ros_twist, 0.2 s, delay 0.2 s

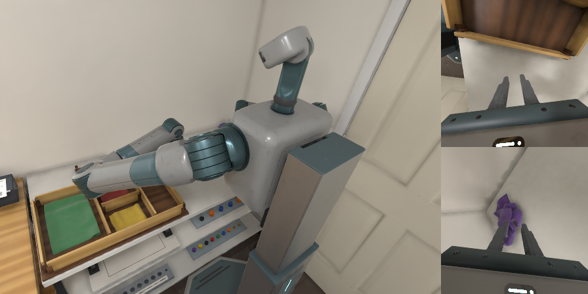R 654 -467 89, 39 -45 -80, -49 64 -59, 37. L 457 80 101, 10 -24 -96, 94 33 1, 30. Base. Camera -319 550 855, 62 -56 -56, -60 -79 12

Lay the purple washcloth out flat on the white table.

right_twist: {linear: {x: -0.006, y: -0.017, z: -0.010}, angular: {x: -0.55, y: -0.01, z: 0.42}}
right_gripper: {position: 0.037}
left_twist: {linear: {x: 0.000, y: 0.000, z: 0.000}, angular: {x: 0.00, y: 0.00, z: 0.00}}
left_gripper: {position: 0.030}
cmd_vel: {linear: {x: 0.000, y: 0.000}, angular: {z: 0.00}}
